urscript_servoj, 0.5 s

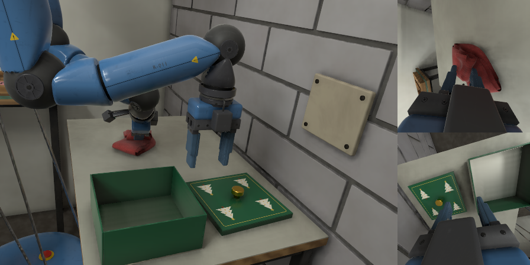R joints 10 3 108 0 -112 80, 439 -280 147, 0 -1 -100, -100 0 0, 60. L joints -46 7 75 -36 -109 34, 372 91 54, 10 70 -71, -11 -70 -70, 34. Torso joints 684. Base. Camera 191 -798 437, 36 85 -38, 93 -35 12
servoj([0.1729, 0.0537, 1.8935, -0.0063, -1.9495, 1.3947]) # right
rq_move(91) # right
servoj([-0.8058, 0.1170, 1.3173, -0.6310, -1.9085, 0.5872]) # left
rq_move(163) # left
set_torso([0.684])
set_base([0.000, 0.000, 0.0000])

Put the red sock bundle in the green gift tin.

servoj([-0.8206, 0.1107, 1.4069, -0.5372, -1.9151, 0.5893]) # left
